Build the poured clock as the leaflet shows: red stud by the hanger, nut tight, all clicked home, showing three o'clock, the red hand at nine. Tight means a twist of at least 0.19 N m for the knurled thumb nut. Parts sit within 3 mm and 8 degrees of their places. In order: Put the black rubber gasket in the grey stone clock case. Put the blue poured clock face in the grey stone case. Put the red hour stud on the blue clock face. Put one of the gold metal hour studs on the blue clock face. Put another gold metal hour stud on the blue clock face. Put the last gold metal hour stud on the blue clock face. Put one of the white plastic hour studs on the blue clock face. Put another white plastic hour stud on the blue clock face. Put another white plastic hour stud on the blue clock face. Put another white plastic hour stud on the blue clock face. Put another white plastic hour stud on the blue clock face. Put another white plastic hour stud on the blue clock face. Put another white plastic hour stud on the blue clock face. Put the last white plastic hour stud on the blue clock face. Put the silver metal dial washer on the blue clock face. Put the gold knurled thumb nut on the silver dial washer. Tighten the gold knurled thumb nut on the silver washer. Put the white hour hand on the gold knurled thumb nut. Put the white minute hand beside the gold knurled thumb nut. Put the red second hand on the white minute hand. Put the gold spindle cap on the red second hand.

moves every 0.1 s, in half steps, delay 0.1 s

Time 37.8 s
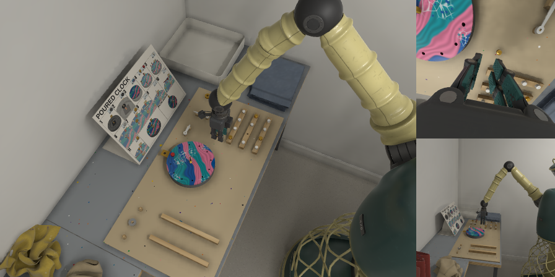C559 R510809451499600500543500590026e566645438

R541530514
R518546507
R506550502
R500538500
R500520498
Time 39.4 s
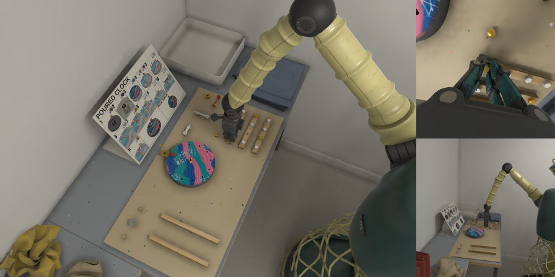C559 R515820453500600500543500590012e561651440

R502470498
R500450498e534466500
R494436498
R476442491
R457462484
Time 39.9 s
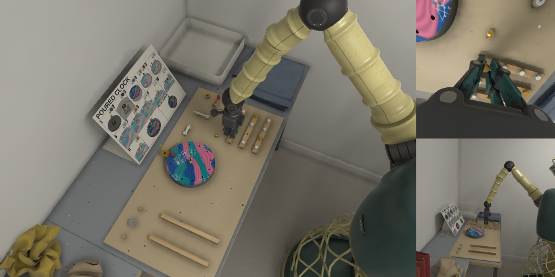C559 R513807452499600500544500590012e569643439

R431484474
R412496467
R406500465
R410500465
R423498470
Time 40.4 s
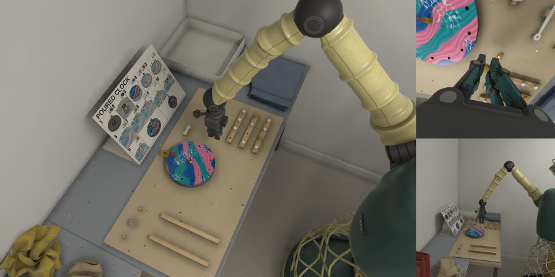C559 R494805445501600500543500590012e559648432

R441502477
R463512486
R480522493
R492524498
R498520498
